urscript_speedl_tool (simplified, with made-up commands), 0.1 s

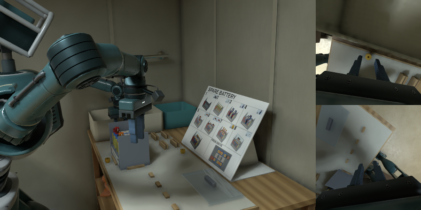R -74 289 813, -2 100 0, -43 -1 -90, 28. L -204 445 1374, -6 99 13, 91 0 42, 36. Base. Camera 1289, -1 23 97, 100 5 0

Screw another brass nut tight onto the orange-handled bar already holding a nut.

right: speedl(in_tool([0.000, 0.000, 0.000, 0.00, 0.00, 0.00]), a=5)
right: rq_move(190)
left: speedl(in_tool([-0.008, -0.005, 0.018, 0.03, 0.00, -0.03]), a=5)
left: rq_move(171)
set_base([0.000, 0.000, 0.00])
